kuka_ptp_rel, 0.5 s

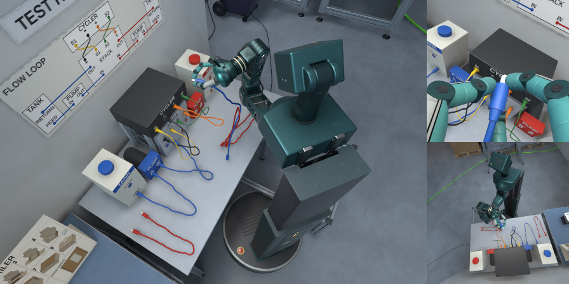R joints 7 58 136 112 -96 132, 391 190 1345, 39 80 -45, 81 -53 -24, 11, tips 0 -11 149, 16 9 151, -10 6 150. Torso joints 685. Base. Camera -275 332 2055, 49 -13 -86, -36 -93 -6

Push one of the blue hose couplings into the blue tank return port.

PTP_REL {A1 0.59, A2 -0.33, A3 -0.40, A4 0.06, A5 -0.45, A6 -0.65}
GRIP(0.1)
SET_thumb({thumb_x 0.0, thumb_y -1.0, thumb_z 0.3})
SET_index({index_x -0.4, index_y -0.5, index_z -0.9})
SET_middle({middle_x -0.7, middle_y 0.8, middle_z 1.3})
